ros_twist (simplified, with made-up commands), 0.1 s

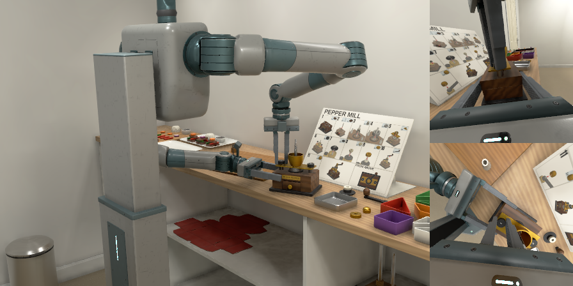R 490 -69 110, 0 1 -100, 76 -65 0, 24. L 492 -79 58, 40 -91 -9, -92 -40 0, 100. Base. Camera -842 -1400 607, 59 78 -22, 79 -61 -3

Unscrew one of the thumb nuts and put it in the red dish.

right_twist: {linear: {x: 0.000, y: 0.000, z: 0.000}, angular: {x: 0.01, y: 0.01, z: 1.99}}
right_gripper: {position: 0.010}
left_twist: {linear: {x: 0.000, y: 0.000, z: 0.000}, angular: {x: 0.00, y: 0.00, z: 0.00}}
left_gripper: {position: 0.090}
cmd_vel: {linear: {x: 0.000, y: 0.000}, angular: {z: 0.00}}
